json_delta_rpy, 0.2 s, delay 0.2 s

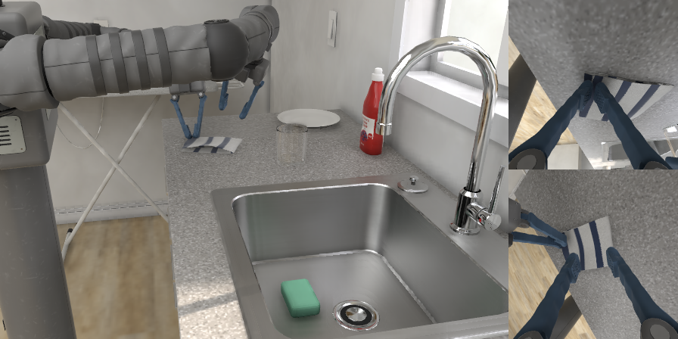R 537 138 1029, -13 44 -89, 81 -47 -35, 43. L 441 246 930, -2 -39 -92, 94 -32 12, 4. Camera 213 -1062 1373, 28 88 -39, 95 -30 0

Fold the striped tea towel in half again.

{"right": {"position": {"x": 5.2, "y": 17.1, "z": -19.2}, "rotation": {"roll": -0.3, "pitch": -0.1, "yaw": 1.0}, "grip": 0.32}, "left": {"grip": 0.05}}
